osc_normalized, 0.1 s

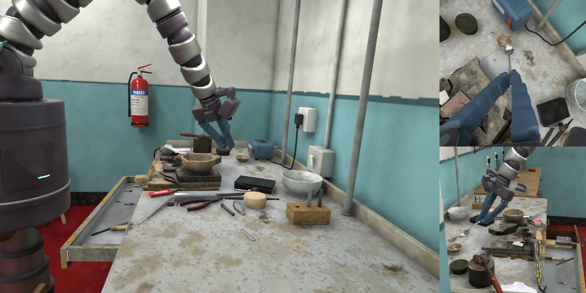R 381 573 95, 12 52 -85, 94 21 26, 8. Camera 982 -275 304, -59 78 -20, 79 61 5

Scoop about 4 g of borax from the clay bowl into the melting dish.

[0.010, 0.062, -0.013, -0.037, -0.088, 0.055, 1.00]
